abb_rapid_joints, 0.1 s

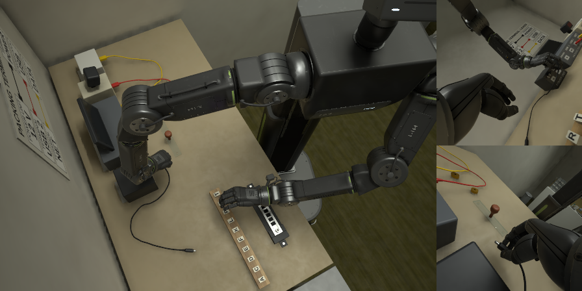R joints -1 86 -82 76 -44 49 8, 23 -537 68, -10 -7 -99, -59 81 0, 6, tips 13 30 105, 20 50 105, 5 48 104, -8 36 47, -18 35 43. L joints 38 -13 -112 62 -133 -20 168, 219 -334 144, 5 -74 -67, 20 67 -72, 9, tips 13 -28 105, 18 -50 106, 3 -50 106, -10 -51 102, -23 -52 92. Torso joints 866. Base. Camera 501 -409 1198, -41 7 -91, 16 99 1
T_ROB_R: MoveAbsJ [-0.6,85.5,-82.5,75.6,-44.0,49.2,8.2], vmax, fine, tool0;
T_ROB_R: g_MoveTo 6.3;
T_ROB_R: Set_thumb [12.6,30.2,104.8];
T_ROB_R: Set_index [20.3,49.8,104.9];
T_ROB_R: Set_middle [5.2,48.3,104.4];
T_ROB_R: Set_ring [-8.3,36.2,47.0];
T_ROB_R: Set_little [-18.4,35.1,42.7];
T_ROB_L: MoveAbsJ [38.3,-12.6,-112.0,61.6,-133.4,-19.6,167.9], vmax, fine, tool0;
T_ROB_L: g_MoveTo 9.2;
T_ROB_L: Set_thumb [12.6,-28.4,104.7];
T_ROB_L: Set_index [17.7,-50.0,105.8];
T_ROB_L: Set_middle [3.4,-50.5,105.6];
T_ROB_L: Set_ring [-10.5,-50.5,102.4];
T_ROB_L: Set_little [-23.4,-51.8,92.0];
Set_torso [866.3];
Set_base [0.0,0.0,0.0];

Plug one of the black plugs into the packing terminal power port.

T_ROB_R: MoveAbsJ [-0.5,85.7,-82.9,77.3,-48.7,47.9,8.1], vmax, fine, tool0;
T_ROB_R: g_MoveTo 0.0;
T_ROB_R: Set_thumb [13.6,53.2,95.8];
T_ROB_R: Set_index [18.5,40.9,101.8];
T_ROB_R: Set_middle [4.7,37.2,98.8];
T_ROB_R: Set_ring [-8.4,36.4,46.9];
T_ROB_R: Set_little [-18.1,35.1,42.6];
T_ROB_L: g_MoveTo 9.0;
T_ROB_L: Set_thumb [12.8,-28.4,104.7];
T_ROB_L: Set_index [17.6,-50.0,105.8];
T_ROB_L: Set_middle [3.4,-50.4,105.5];
T_ROB_L: Set_ring [-10.5,-50.4,102.4];
T_ROB_L: Set_little [-23.3,-51.8,92.0];
